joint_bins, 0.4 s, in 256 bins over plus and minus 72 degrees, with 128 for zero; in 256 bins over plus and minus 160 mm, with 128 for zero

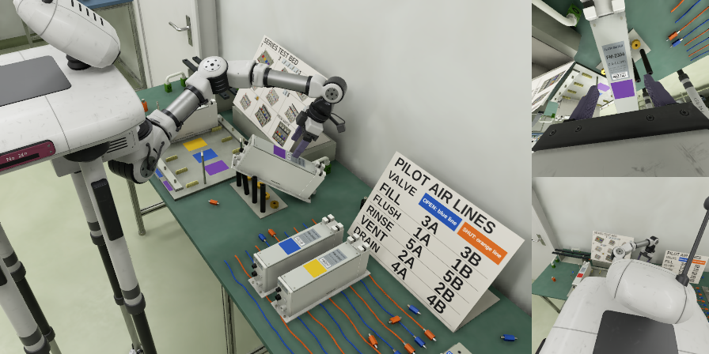R joints -26 109 96 79 62 114 -20, 727 -90 217, -37 26 -89, -56 -83 -1, 79. Torso joints 670. Base. Camera -15 -1045 1082, 42 64 -64, 84 -55 1

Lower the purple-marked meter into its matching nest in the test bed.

130 129 135 127 125 125 132 184 128 128 128 128
